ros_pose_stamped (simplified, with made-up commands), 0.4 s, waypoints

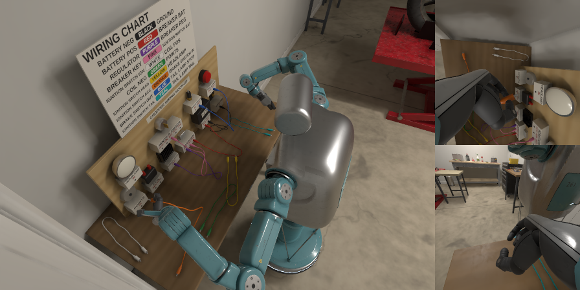R 331 -390 919, -27 -51 -82, -82 57 -8, 11, tips 18 29 106, 18 66 107, 6 44 74. L 446 460 1139, 76 -62 -20, -7 -39 92, 1, tips 18 -35 106, 18 -58 108, 6 -44 63. Base. Camera 15 678 1927, 35 -52 -78, -87 -49 -6
right_pose: {position: {x: 0.3305, y: -0.3902, z: 0.9188}, orientation: {x: 0.429, y: -0.851, z: 0.175, w: 0.248}}
right_gripper: {position: 0.0113}
right_thumb: {thumb_x: 0.0177, thumb_y: 0.0285, thumb_z: 0.1065}
right_index: {index_x: 0.0176, index_y: 0.0660, index_z: 0.1075}
right_middle: {middle_x: 0.0065, middle_y: 0.0436, middle_z: 0.0738}
left_pose: {position: {x: 0.4458, y: 0.4595, z: 1.1392}, orientation: {x: 0.749, y: 0.202, z: 0.366, w: 0.514}}
left_gripper: {position: 0.0013}
left_thumb: {thumb_x: 0.0180, thumb_y: -0.0348, thumb_z: 0.1058}
left_index: {index_x: 0.0183, index_y: -0.0580, index_z: 0.1076}
left_middle: {middle_x: 0.0062, middle_y: -0.0444, middle_z: 0.0633}
base: {forward: 0.0000, left: 0.0000, turn_left: 0.000}

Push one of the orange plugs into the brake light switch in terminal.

right_gripper: {position: 0.0110}
right_thumb: {thumb_x: 0.0177, thumb_y: 0.0286, thumb_z: 0.1064}
right_index: {index_x: 0.0177, index_y: 0.0658, index_z: 0.1074}
right_middle: {middle_x: 0.0057, middle_y: 0.0431, middle_z: 0.0735}
left_pose: {position: {x: 0.4498, y: 0.4045, z: 1.2954}, orientation: {x: 0.697, y: 0.119, z: 0.375, w: 0.600}}
left_gripper: {position: 0.0000}
left_thumb: {thumb_x: 0.0183, thumb_y: -0.0382, thumb_z: 0.1045}
left_index: {index_x: 0.0185, index_y: -0.0546, index_z: 0.1060}
left_middle: {middle_x: 0.0062, middle_y: -0.0445, middle_z: 0.0634}
